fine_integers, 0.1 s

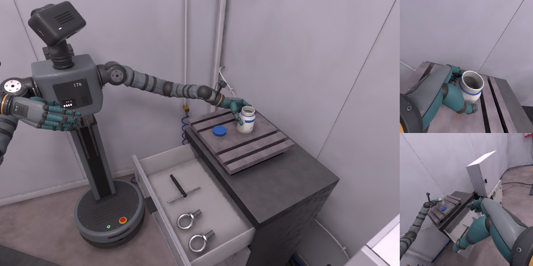R 358 -38 546, -31 80 -52, 92 38 4, 96, tips 15 -12 123, 21 106 124, 4 106 125, -13 107 122, -28 104 102. L 468 634 357, 78 24 -57, 29 -96 0, 73, tips 15 -3 124, 21 -90 125, 4 -91 125, -12 -91 122, -28 -97 106. Camera 1119 -20 1017, -64 41 -65, 50 86 4
35794,-3751,54591,-12015,-18470,-7284,9600,1495,-1194,12310,2112,10563,12425,395,10617,12531,-1255,10666,12163,-2815,10434,10224,46768,63425,35658,-26450,-3895,-13756,7282,1541,-265,12441,2089,-8970,12529,413,-9124,12521,-1236,-9143,12151,-2822,-9665,10634

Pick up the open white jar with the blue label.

35798,-3748,54590,-12007,-18472,-7301,9600,1493,-1193,12310,2113,10562,12425,394,10616,12531,-1256,10666,12164,-2816,10434,10224,46768,63430,35663,-26451,-3896,-13753,6405,1541,-765,12441,2089,-8470,12529,413,-8624,12521,-1236,-8643,12151,-2722,-9265,10734
